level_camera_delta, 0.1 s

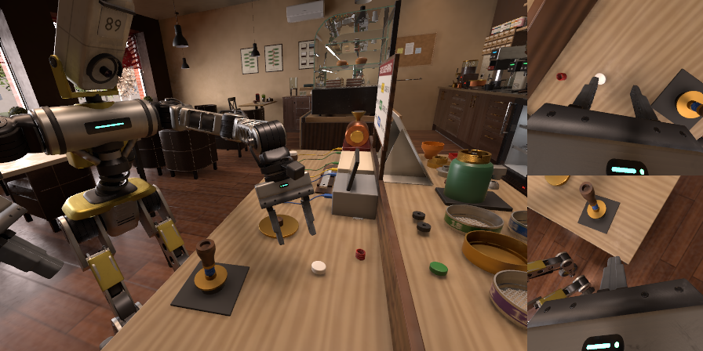R -328 230 276, 54 82 21, 36 0 -93, 0. L 50 295 420, 22 93 -31, -97 18 -16, 58. Base. Camera 406, -2 36 93, 100 6 0

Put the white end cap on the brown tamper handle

R500500500 L516505503493483503500 B500500500
